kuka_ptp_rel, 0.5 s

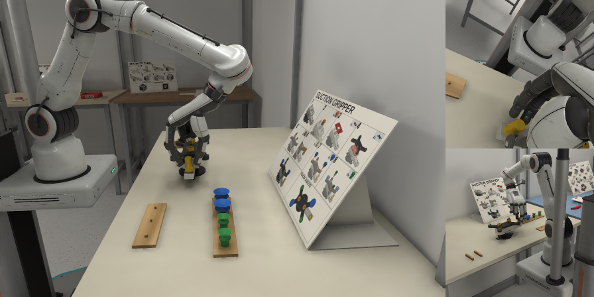R joints 14 25 90 -43 125 137, 486 -125 942, 2 1 -100, -96 27 -1, 25, tips 20 43 176, 34 90 177, 9 90 177, -14 60 81, -32 58 74. Torso joints 455. Base. Camera 559 -977 1253, 3 95 -31, 100 -4 -2

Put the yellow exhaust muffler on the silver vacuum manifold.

PTP_REL {A1 -11.43, A2 -10.12, A3 14.35, A4 -14.33, A5 -19.29, A6 -26.70}
GRIP(26.7)
SET_index({index_x 0.0, index_y -0.4, index_z 0.9})
SET_ring({ring_x 0.2, ring_y -1.8, ring_z 8.6})
SET_little({little_x 1.0, little_y -2.1, little_z 8.0})
